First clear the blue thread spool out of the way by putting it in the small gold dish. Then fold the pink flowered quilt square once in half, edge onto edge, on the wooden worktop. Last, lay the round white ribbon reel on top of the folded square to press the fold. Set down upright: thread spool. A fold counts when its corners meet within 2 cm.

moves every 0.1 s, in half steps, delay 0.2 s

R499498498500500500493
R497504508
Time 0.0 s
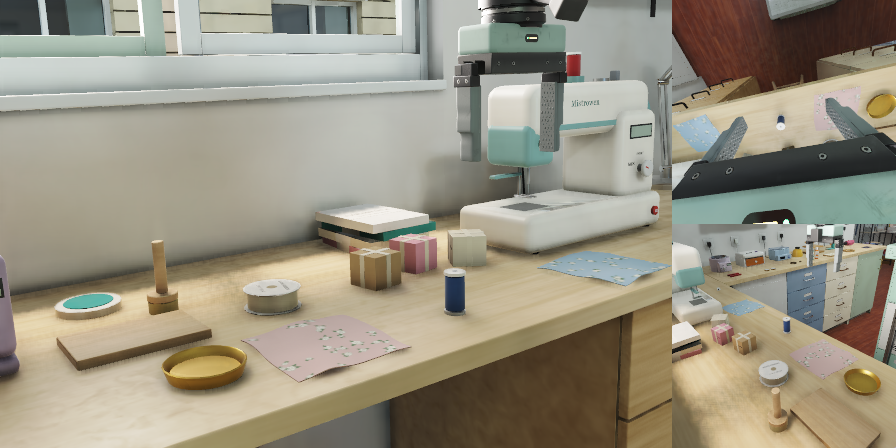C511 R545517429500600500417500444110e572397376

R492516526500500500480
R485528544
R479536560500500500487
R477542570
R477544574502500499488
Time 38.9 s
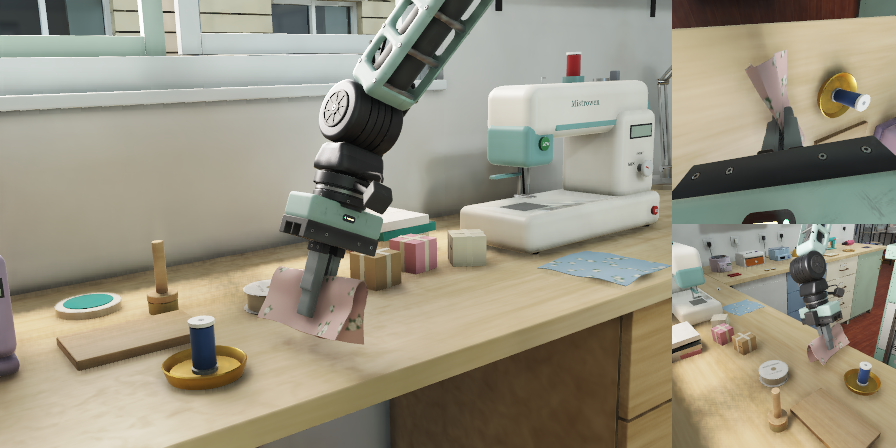C511 R489561435471593476429462441003e557446416

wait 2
R498500496494500507500
R497502495489500514500
R497504495484500518500
R493502490480500523500
R492502493479500525500e561570522
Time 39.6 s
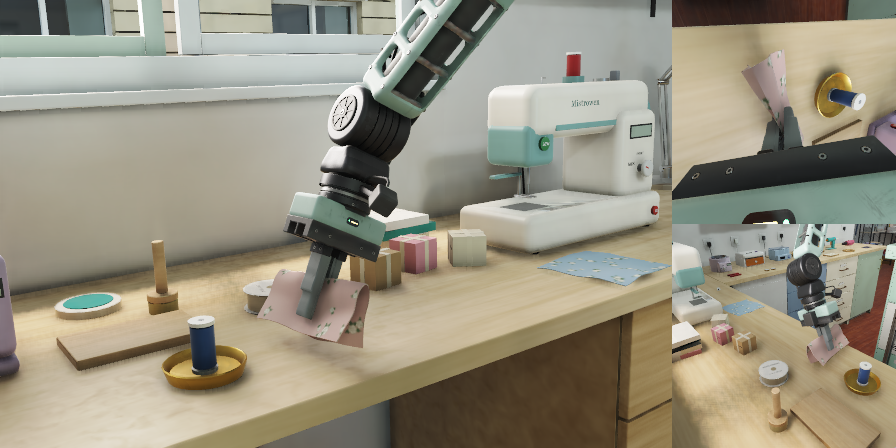C511 R489562434465589471432454443003e561449418

R495504494480500527500
R501510497482500524500
R505514502488500517500
R510522507
R513526509
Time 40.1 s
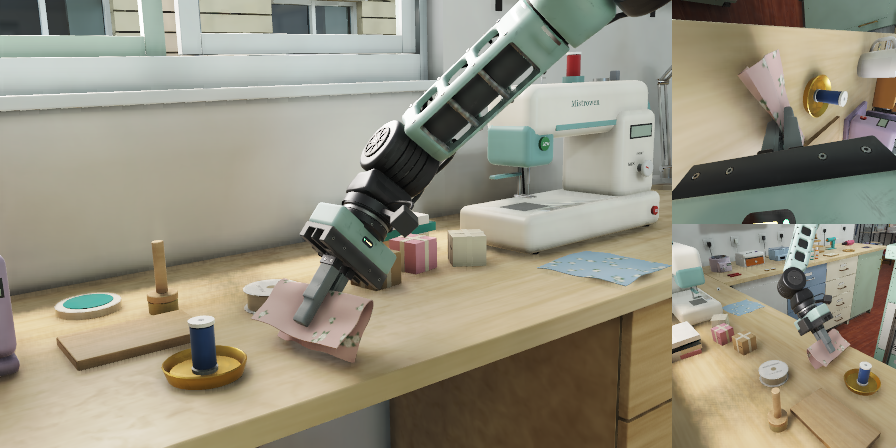C511 R488564433447572456444431453003e575467423

R511518506504500494500
R504506500511500486500
R498502496517500479500
R499502498520500476500
R502500499523500474500
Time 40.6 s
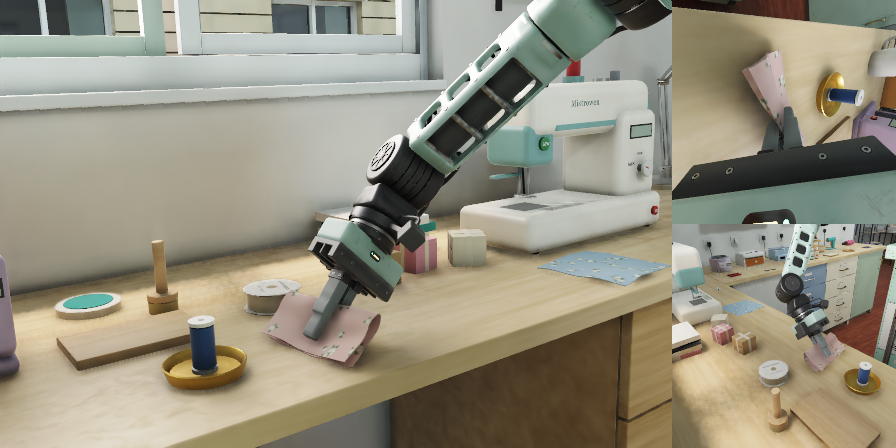C511 R490569435450576459441435451003e575470423

R502500499525500473500
R502500499522500472500
R502500499522500472500
R501502497522500472500
R501502497523500474500
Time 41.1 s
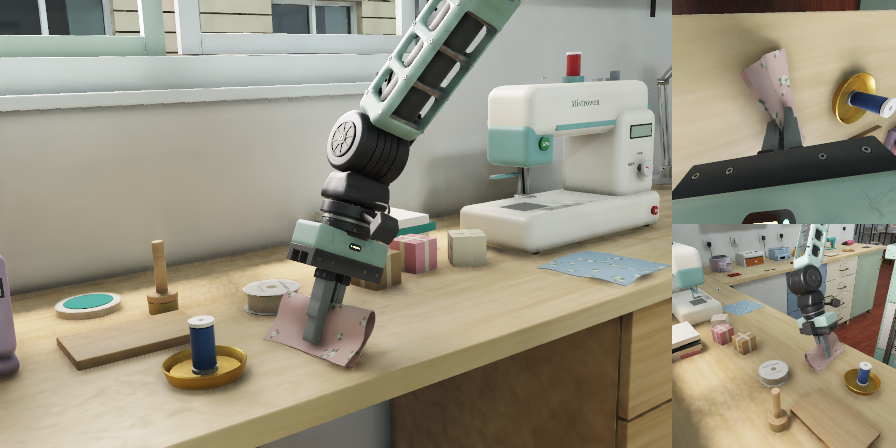C511 R491570436472593476428463441003e558454419

R502502499523500474500
R500500500521500475500
R502500499517500479500
R502500499511500486500
hold
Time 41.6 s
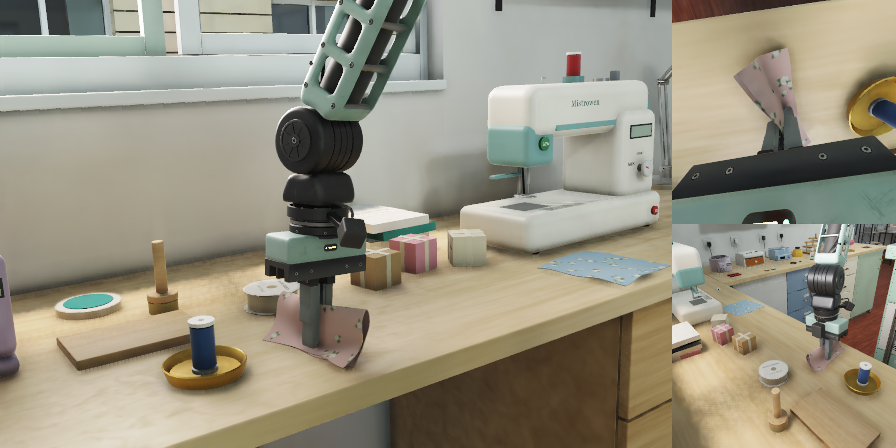C511 R491570436495600496423494436003e535443408

R504502500504500498519
R511502506502500499500
R516502510500500500540
R519502513500500500540
R521502512500500500540
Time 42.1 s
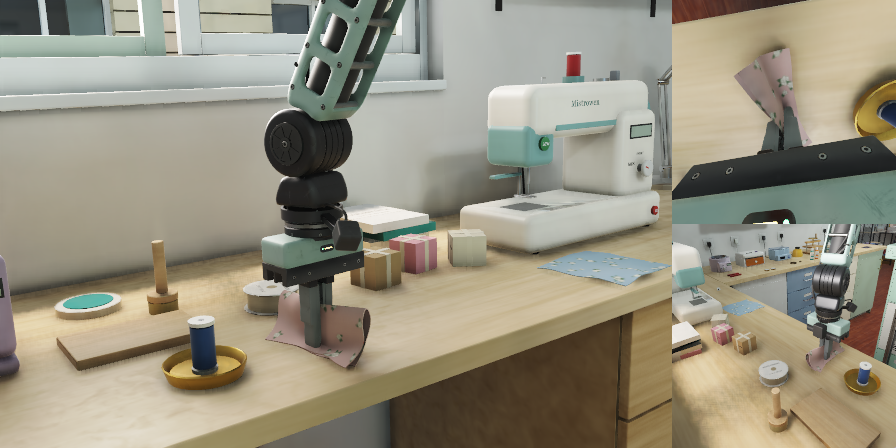C511 R492570437500600500423500436003e529442404

R521502512500500500525
R521502512500500500530
R516502510
R515502508
hold
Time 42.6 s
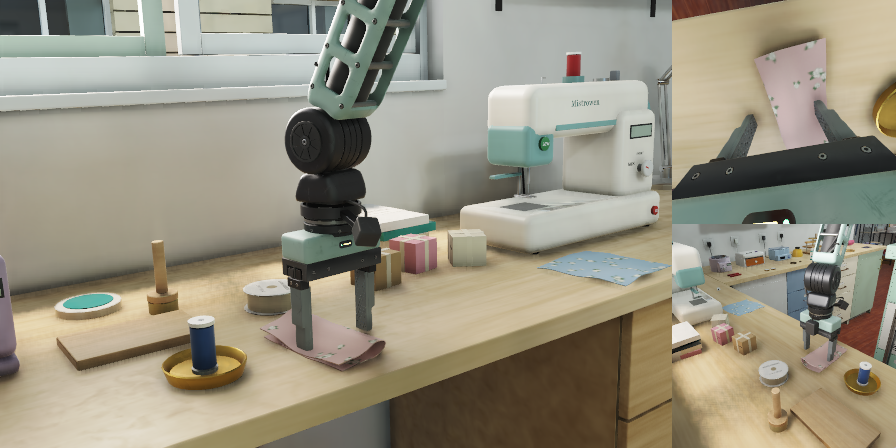C511 R497570441499600500423500436081e533442406

R504498500
R501478497
R500454496499500498519
R495430485
R491422476500500500530
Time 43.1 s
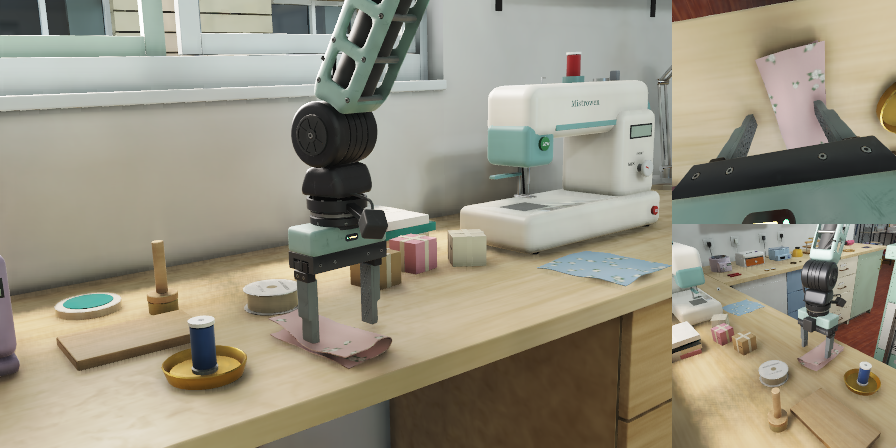C511 R498567442499600500423500436080e535441407

R490432474e512450474
R493454479e510468484
R497476488
hold
hold
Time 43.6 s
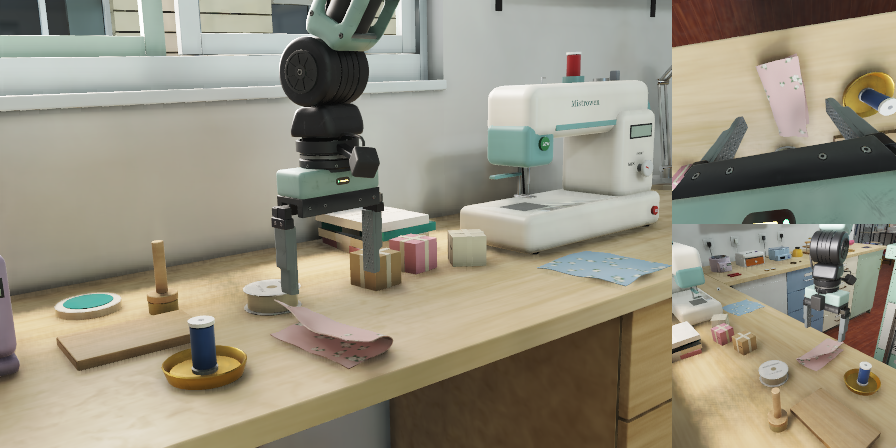C511 R496551437500600500423500436110e538428400

hold
hold
hold
R494480507503500501500
R486462522503502503500
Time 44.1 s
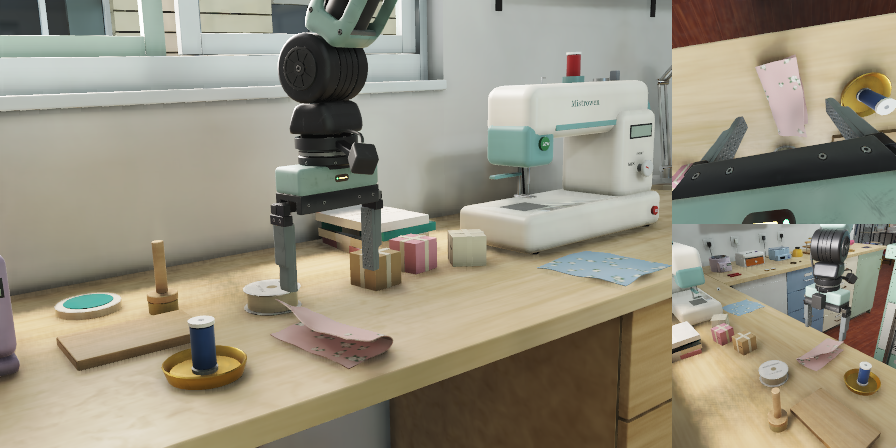C511 R496551437500600500423500436110e538428400

R473462546504504505500
R463472568506506504500
R457484579506506504500
R455492583507506506500
R453498584507506506500
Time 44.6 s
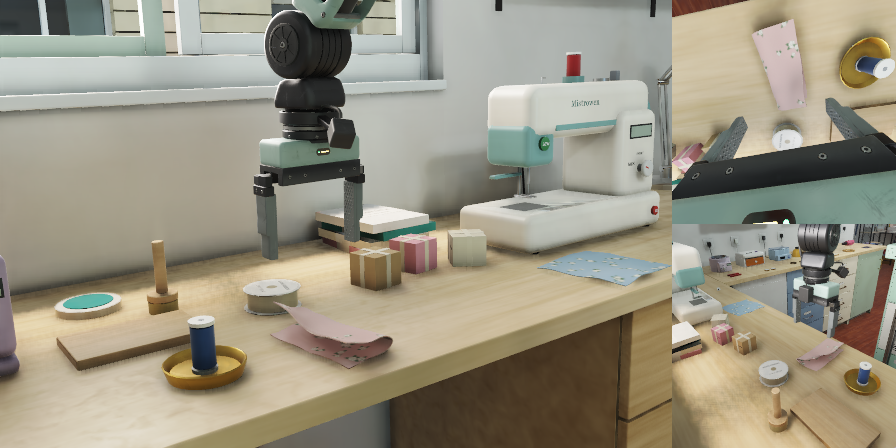C511 R490544449497600504421500439110e538428401

R454504581507506506500
R458516572509506505500
R466528560508506503500
R479536536505504502500
R492536512
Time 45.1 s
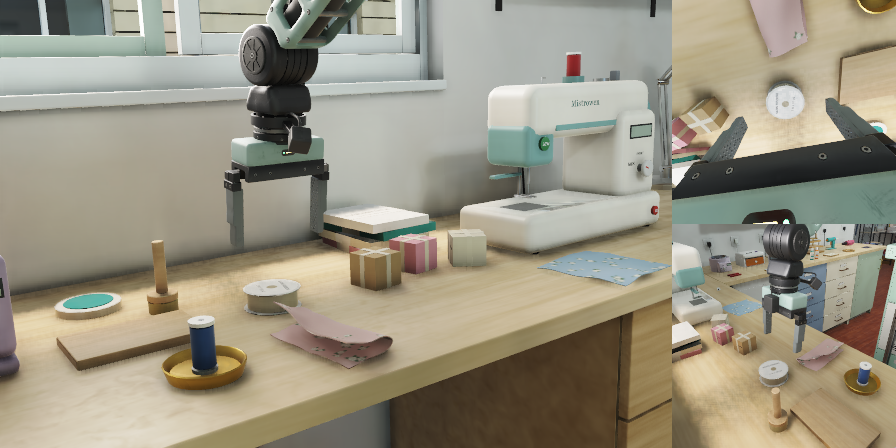C511 R478546471493599510417500443110e532446407

R499520498
hold
hold
hold
R496518502
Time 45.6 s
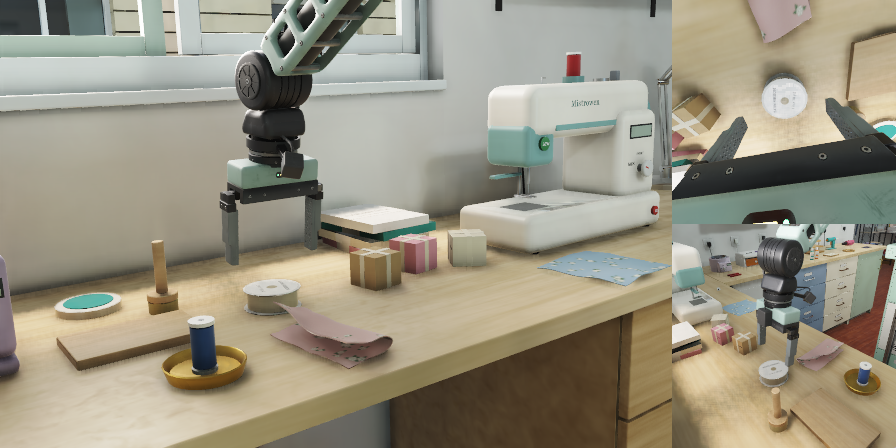C511 R476553474493599512417500444110e529455409

R492538506
R493558503
R496562502501502502500
R499554498
R500538500
R499518498
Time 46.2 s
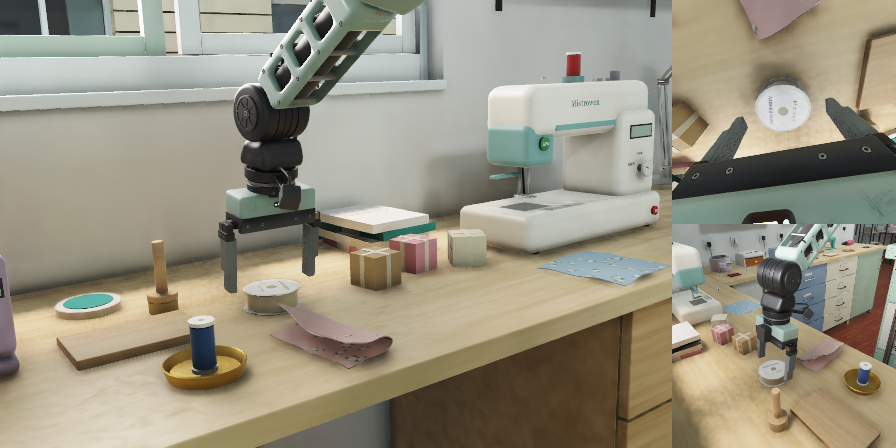C511 R475564475492599511417500445110e527465410

R499504498
hold
R501498497
R501498497500500500463
hold
hold
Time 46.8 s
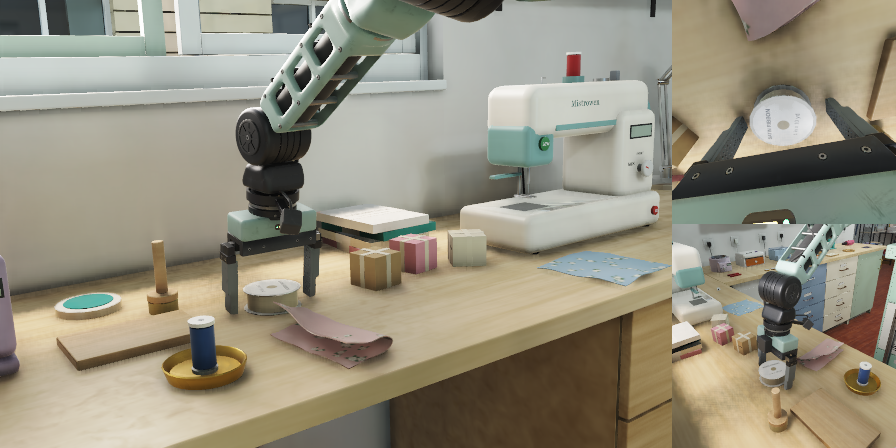C511 R475570476492599512416500445110e526469411

hold
hold
hold
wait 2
R501492497
R501472497
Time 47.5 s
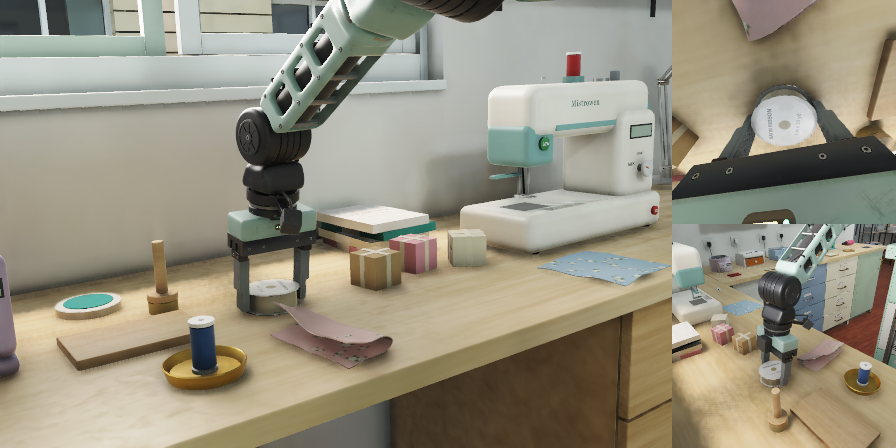C511 R475570476492599512416500445077e526469411

R502446495
R506420489
R511404482e523418492
R522410461
R534428440
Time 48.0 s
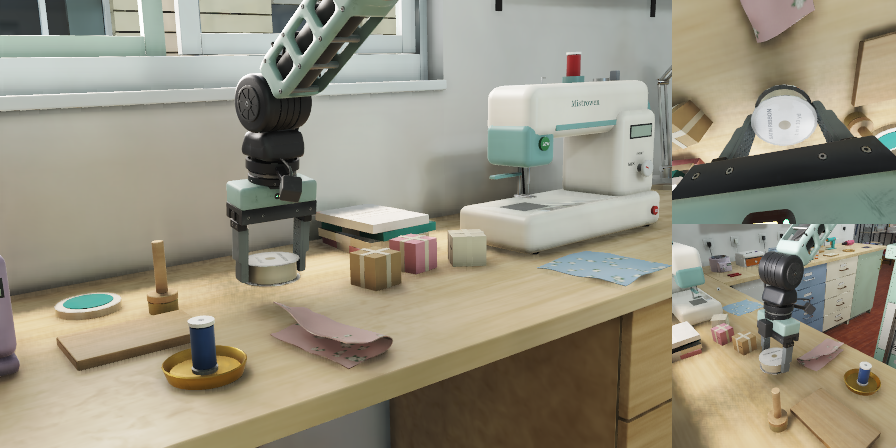C511 R475557474492599512416500445077e527460410

R543454421
R550480408
R550496404
R551504406
R544526418
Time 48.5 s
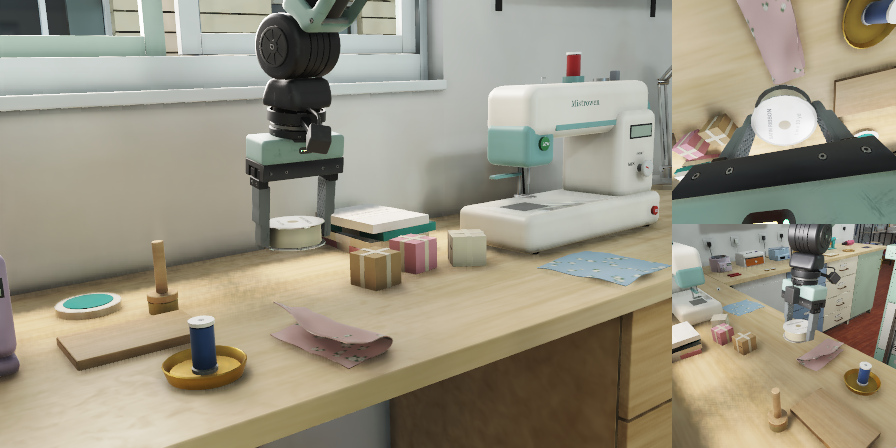C511 R486544455492599512416500445077e535432402

R533546434
R521552459
R507542486
R501524497
hold
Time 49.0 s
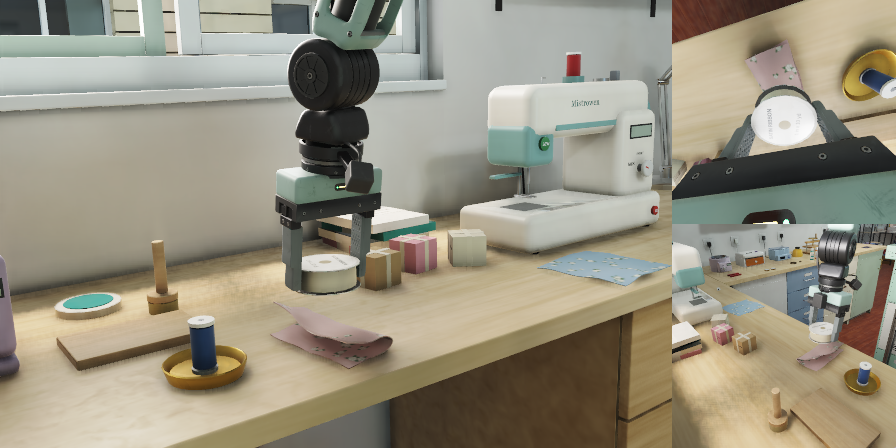C511 R495553439492599512416500445077e535425396

hold
hold
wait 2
R499520498
R499542498
R499546498
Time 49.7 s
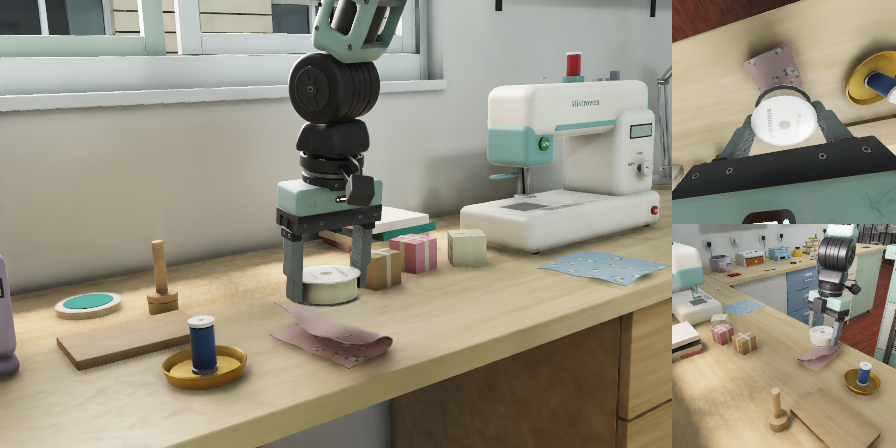C511 R495556439492599512416500445077e534427397

R502538499
R501532497
R501528497
R499514498
hold
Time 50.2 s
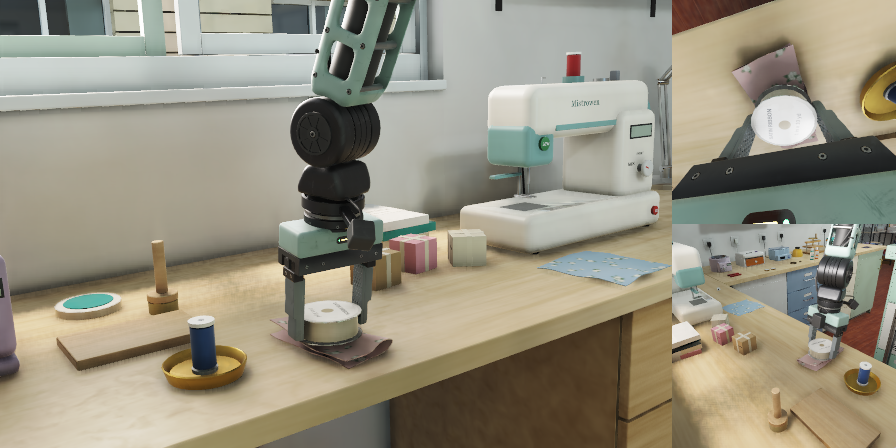C511 R494568439492599512416500445077e530435401

hold
R501498497
R501498497500500500527
hold
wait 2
R501494497
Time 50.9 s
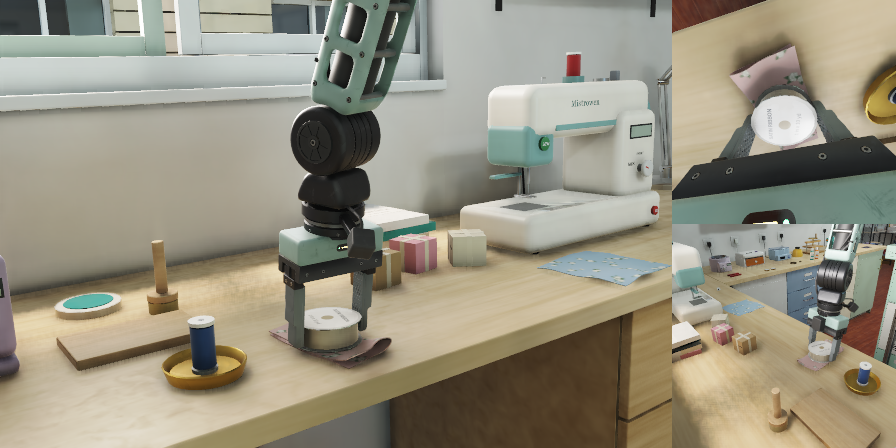C511 R494569439492599512416500445084e529437401

R501478497
R500456500500500500505
R500434500
R501420497497500499500
R502416495494500496500
